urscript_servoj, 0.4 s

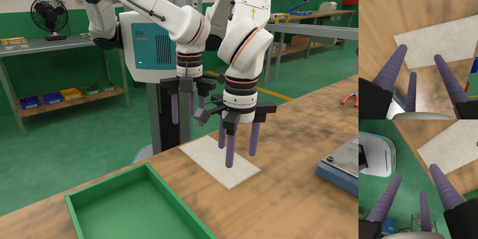R joints 129 -17 54 71 122 81 72, 538 218 885, 0 -1 -100, 52 85 0, 70. L joints 140 19 6 84 -3 -68 -22, 668 345 867, -1 0 -100, -71 -70 1, 70. Torso joints 591. Camera 1143 314 1198, -87 -18 -46, -19 98 -3
servoj([2.2517, -0.2977, 0.9484, 1.2393, 2.1345, 1.4055, 1.2591]) # right
rq_move(101) # right
servoj([2.4465, 0.3314, 0.1054, 1.4715, -0.0581, -1.1818, -0.3880]) # left
rq_move(102) # left
set_torso([0.591])

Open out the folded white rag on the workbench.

servoj([2.1064, -0.3531, 1.0091, 1.0479, 1.9683, 1.5139, 1.4651]) # right
servoj([2.3860, 0.3593, 0.1131, 1.3534, -0.0463, -1.2438, -0.4318]) # left
